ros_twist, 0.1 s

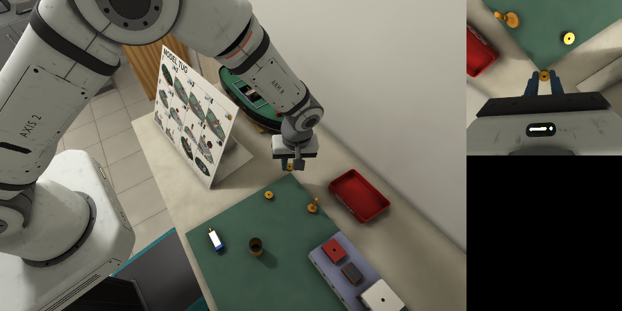R 608 -166 89, -1 1 -100, -79 61 1, 22. Base. Camera 307 -386 675, 28 50 -82, 79 -60 -10

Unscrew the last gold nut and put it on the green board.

twist: {linear: {x: -0.015, y: -0.042, z: -0.146}, angular: {x: -0.01, y: -0.01, z: -0.29}}
gripper: {position: 0.013}
cmd_vel: {linear: {x: 0.000, y: 0.000}, angular: {z: 0.00}}
